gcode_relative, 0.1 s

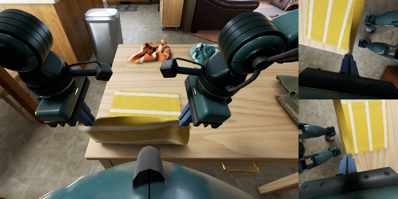R 306 -86 988, 8 21 -97, 100 0 9, 3. L 307 150 987, 9 -9 -99, -100 0 -9, 3. Base. Head 0 48. Camera 108 0 1282, 67 0 -74, 0 -100 0

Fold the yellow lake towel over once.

T1 G91 G1 X-3.8 Y1.0 Z-4.0 A0.0 B0.5 C0.0 S0.0
T2 G91 G1 X-1.9 Y1.0 Z-3.0 A0.0 B0.5 C0.0 S0.2
